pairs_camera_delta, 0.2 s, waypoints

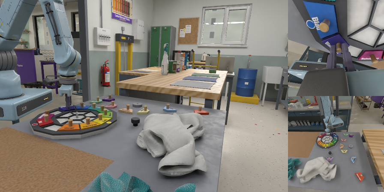R -323 29 792, -10 95 31, 19 32 -93, 14. Base. Camera 268, 3 -97 -23

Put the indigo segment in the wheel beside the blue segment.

position x=+0 y=+1 z=+1 rotation rx=-1.7 ry=+0.2 rz=-1.3 grip=-4 | base forward=+0 left=+0 turn_left=+0.0
